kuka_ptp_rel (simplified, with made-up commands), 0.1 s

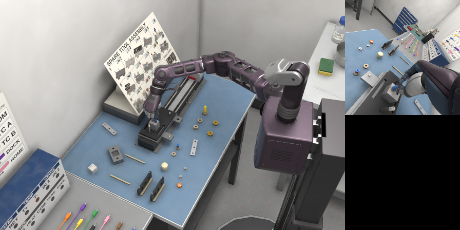R joints 70 48 -79 68 113 -63 -66, 552 -218 990, 0 0 -100, 27 96 1, 0, tips 13 30 105, 13 50 105, 5 37 63, -8 33 55, -18 33 50. Torso joints 774. Base. Camera 199 943 2391, 15 -64 -75, -98 -21 -2

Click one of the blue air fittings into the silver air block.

PTP_REL {A1 -0.08, A2 -0.03, A3 0.05, A4 -0.11, A5 0.01, A6 -0.01, A7 -0.10}
GRIP(0.0)
SET_index({index_x 0.1, index_y -1.0, index_z 0.0})
